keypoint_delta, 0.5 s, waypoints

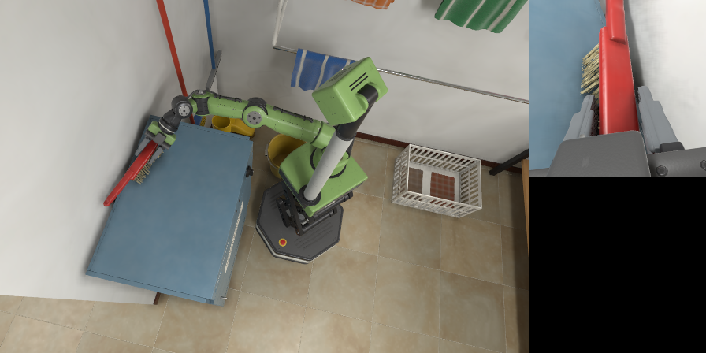R -362 1116 512, -61 49 -62, -78 -52 35, 43. Camera 2282, 6 93 37, 100 -6 0

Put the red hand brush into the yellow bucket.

R546443508495502509509516503
